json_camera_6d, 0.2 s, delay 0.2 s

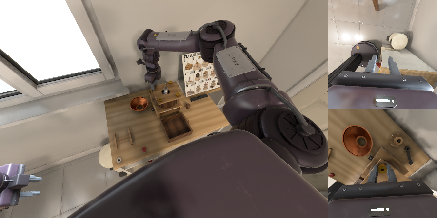R -61 -144 751, 0 56 83, 43 -75 50, 25. L -453 275 418, -1 55 83, -39 -77 51, 35. Base. Head -33 56. Camera 713, 0 -56 -83
{"right": {"position": [-0.061, -0.144, 0.751], "rotation": [-0.901, -0.360, 0.243, 0.434, -0.748, 0.503], "gripper": 0.025}, "left": {"position": [-0.453, 0.275, 0.418], "rotation": [-0.922, 0.320, -0.218, -0.387, -0.770, 0.507], "gripper": 0.035}, "base": [0.000, 0.000, 0.000], "head": [-0.572, 0.977]}

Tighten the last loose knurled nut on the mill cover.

{"right": {"position": [-0.061, -0.144, 0.750], "rotation": [-0.235, -0.805, 0.545, 0.972, -0.194, 0.133], "gripper": 0.011}, "left": {"position": [-0.453, 0.275, 0.418], "rotation": [-0.922, 0.320, -0.219, -0.388, -0.770, 0.507], "gripper": 0.035}, "base": [0.000, 0.000, 0.000], "head": [-0.571, 0.977]}
